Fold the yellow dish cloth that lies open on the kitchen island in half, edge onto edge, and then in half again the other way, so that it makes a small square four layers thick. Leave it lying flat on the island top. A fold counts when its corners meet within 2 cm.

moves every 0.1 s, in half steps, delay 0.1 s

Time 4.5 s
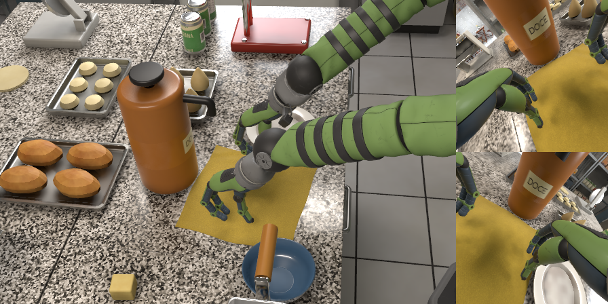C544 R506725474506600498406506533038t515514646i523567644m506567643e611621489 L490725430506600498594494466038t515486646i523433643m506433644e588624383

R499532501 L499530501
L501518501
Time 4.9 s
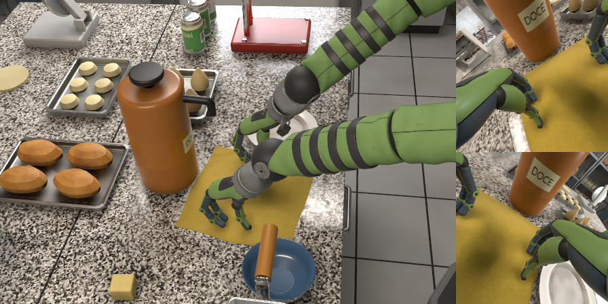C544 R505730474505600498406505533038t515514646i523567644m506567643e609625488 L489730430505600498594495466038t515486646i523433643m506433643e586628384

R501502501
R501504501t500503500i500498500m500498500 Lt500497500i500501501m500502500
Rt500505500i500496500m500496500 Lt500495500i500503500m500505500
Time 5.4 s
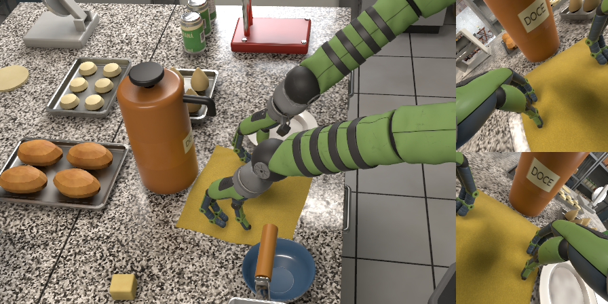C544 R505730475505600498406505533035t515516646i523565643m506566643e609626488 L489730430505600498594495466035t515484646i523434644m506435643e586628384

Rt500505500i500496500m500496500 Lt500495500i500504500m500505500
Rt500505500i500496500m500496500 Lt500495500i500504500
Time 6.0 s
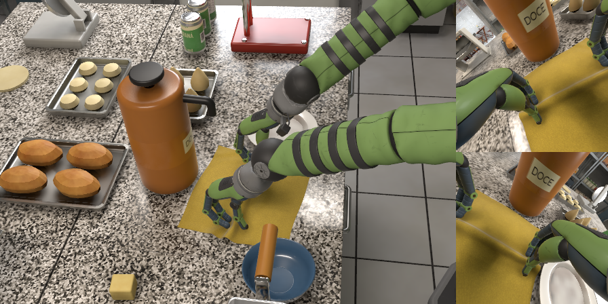C544 R505730474505600498406506533021t515522647i523557644m506558643e609626488 L489730430505600498594495467020t515478647i523442643m506444644e586629384

Rt500505500i500496500m500496500 Lt500495500i500504500m500505500
Rt500505500i500496500m500496500 Lt500495500i500504500m500505500
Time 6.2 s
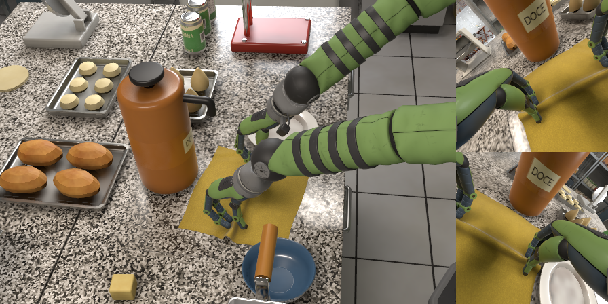C544 R505730474505600498406506533017t515524646i523555644m506556643e609626488 L489730430505600498594495467016t515477646i523444643m506446644e586629384

Rt500505500i500496500m500496500 Lt500495500i500504500m500505500
Rt500505500i500496500m500496500 Lt500495500i500504500m500505500
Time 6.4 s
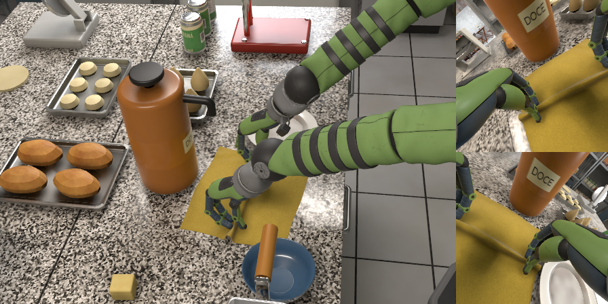C544 R505730474505600498406506533013t514525646i523553644m506553643e609626488 L489730430505600498594495467012t514475646i523447644m506450644e586629384

Rt501505500i500495500m500495500 Lt501495500i500504500m500505500
Rt501505500i500495500m500495500 Lt501495500i500504500m500505500
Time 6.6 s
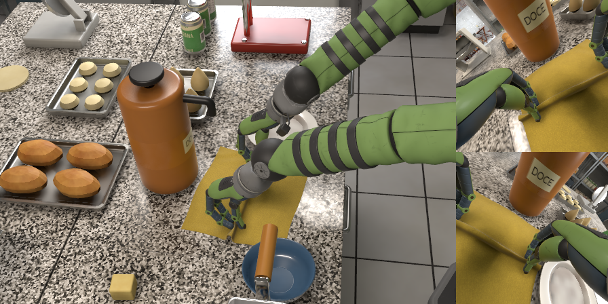C544 R505730474505600498406506533009t514527646i523550644m506551643e609626488 L489730430505600498594495467008t514474646i523449644m506453644e586629384

Rt501505500i500495500m500495500 Lt501495500i500504500m500505500
Rt500505500i500495500m500495500 Lt500495500i500504500
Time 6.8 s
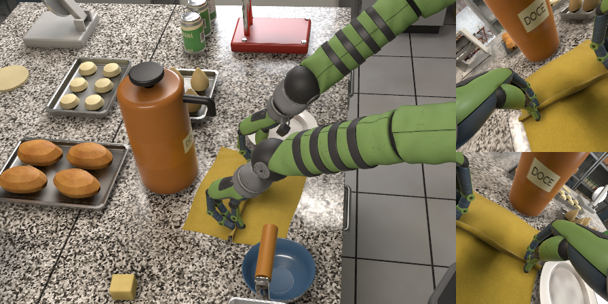C544 R505730474505600498406506533004t515528646i523547644m506548644e609626488 L489730430505600498594495467003t514472646i523451644m506456644e586629384

Rt500505500i500495500m500495500 Lt500499500i500505500
Rm500496500 Li500505500
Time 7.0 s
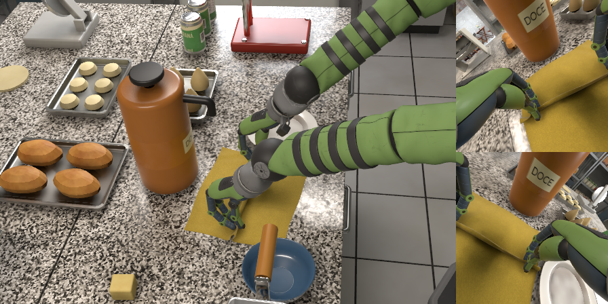C544 R505730474505600498406505533001t515529646i523545644m506545644e609626488 L489730430505600498594495466001t515472646i523454644m506457644e586629384

Ri499497498m500499499 Li500503500
Rt501510500i498495497m500498498 Lt501494500i499502498m500503498
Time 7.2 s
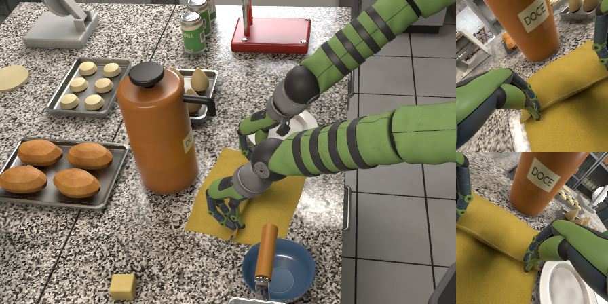C544 R505730474505600498406505533000t514529646i524543645m506543644e609626488 L489730430505600498594495466001t515472646i523456644m506458645e586629384

Rt501515499i497493496m500497497 Lt501489500i498504497m500504498
Ri497492496 Lt501485499i498506496m500505497
R503502503 L503500500
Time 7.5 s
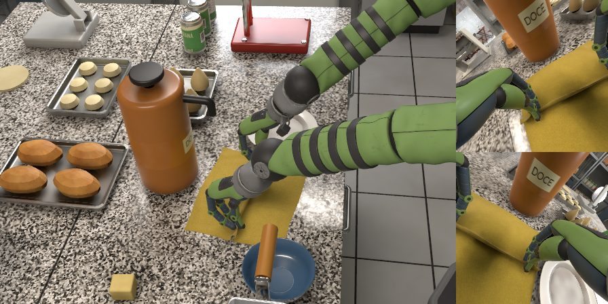C544 R505730474505600498406505533000t514530646i523543644m506543643e609626488 L489730430505600498594495466000t515472646i523456643m506458644e586628384

R503488503 L504488498500498500500
R502468504500498503500 L507470498501496501500m499506497
R500440503502494507500e512468517 L511442497502492504500
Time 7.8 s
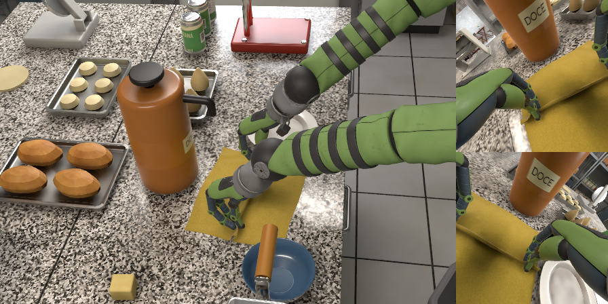C544 R505729474505600498406506533000t514530646i523543644m506544643e609626488 L489729430505600498594494467000t515471646i523456643m507457644e586628384

R500414500502490510500e520454519 L517416494502490510500
R504404498505486513500 L522402491503488514500
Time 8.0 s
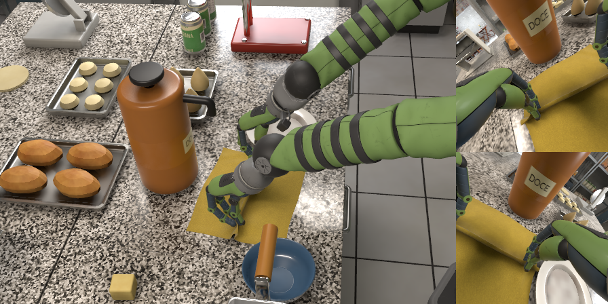C544 R504725475503600499405504532000t514531646i523543644m506544643e610623488 L489725429504600499595496469000t515471646i523456643m506457645e588625384

R507402496505486515500 L529402489503486517500
R512404492505486518500 L535402486505486518500
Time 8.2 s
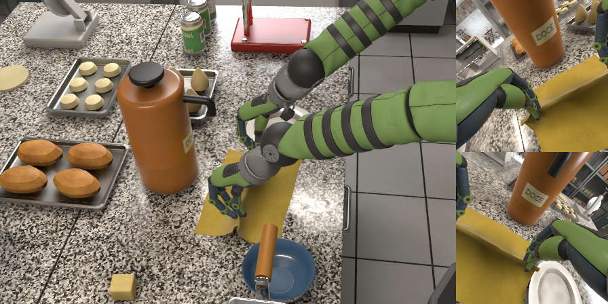C544 R504717475500600500404500528000t514531646i523543644m506544643e612619490 L491717429500600500596500472000t515471646i523456643m506457645e591618385

R515406492505486521500 L538406486504486520500
R517420491504486520500 L538420486504488520500
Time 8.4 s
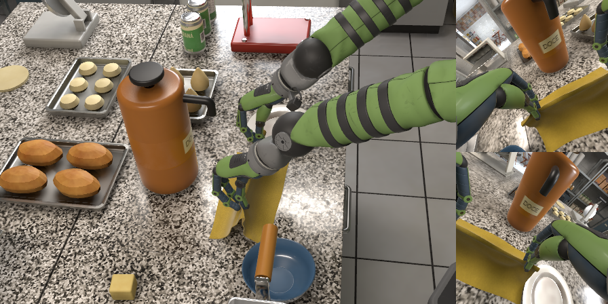C544 R505709474495600501403495524000t514531646i523543644m506544643e616613489 L493709428495600501597505476000t515471646i523456643m506457645e596610386

R515438492503490517500 L532438489503490517500
R511462497502494510500 L521462492
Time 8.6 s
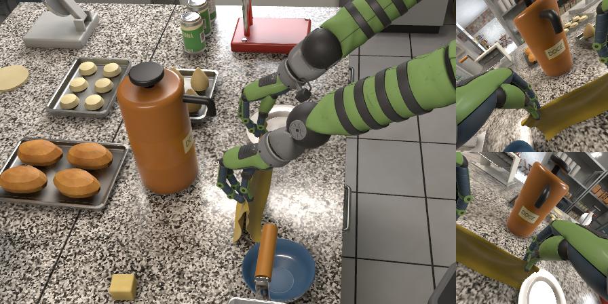C544 R505703473489599502403489520000t514531646i523543644m506544643e620607488 L496703427489599502597511479000t515471646i523456643m506457645e602603389

L511480497500496506500
R503494500500498503500
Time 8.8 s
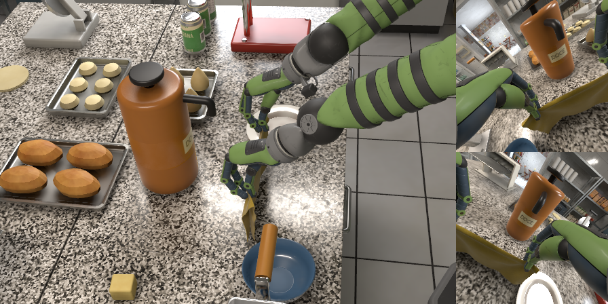C544 R506700473486599503403486519000t514531646i523543644m506544643e622604487 L497700426486599503597514481000t515471646i523456643m506457645e607598392

hold
hold
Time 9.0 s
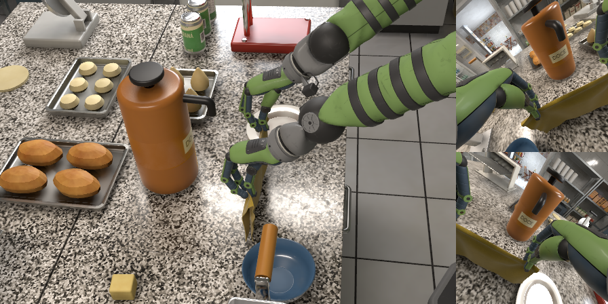C544 R506699473486599503403485518000t514531646i523543644m506544643e623604486 L497699426485599503597515482000t515471646i523456643m506457645e607598393

L503498500
hold
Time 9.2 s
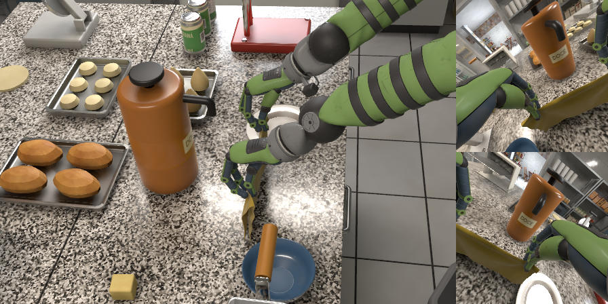C544 R506699473485599502403485518000t514531646i523543644m506544643e623604486 L497699426485599503597515482000t515471646i523456643m506457645e608598393

hold
hold
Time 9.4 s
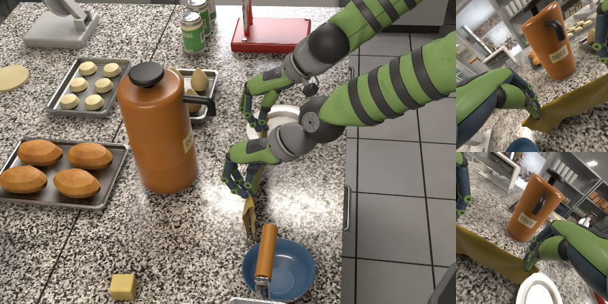C544 R506699473485599503403485518000t514531646i523543644m506544643e623604486 L497699426485599503597515482000t515471646i523456643m506457645e608598393

hold
hold
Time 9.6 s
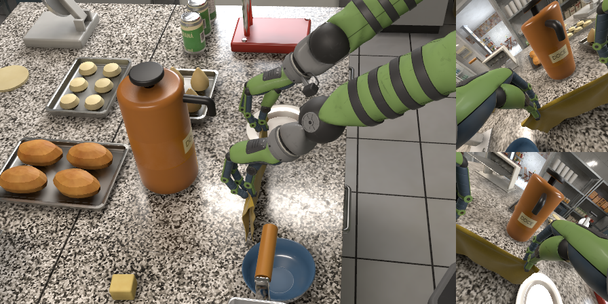C544 R506699473485599503403485518000t514531646i523543644m506544643e623604486 L497699426485599503597515482000t515471646i523456643m506457645e608598393

hold
hold
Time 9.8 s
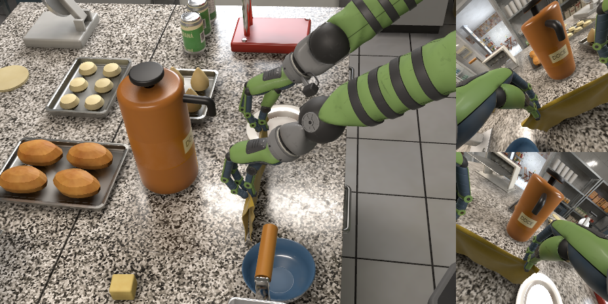C544 R506699473485599503403485518000t514531646i523543644m506544643e623604486 L497699426485599503597515482000t515471646i523456643m506457645e608598393

hold
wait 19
Le497504506
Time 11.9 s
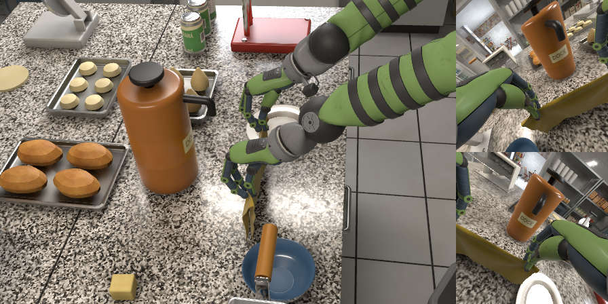C544 R506699473485599503403485518000t514531646i523543644m506544643e623604486 L497699426485599503597515482000t515471646i523456643m506457645e608598393

Le499502513
Le501502520
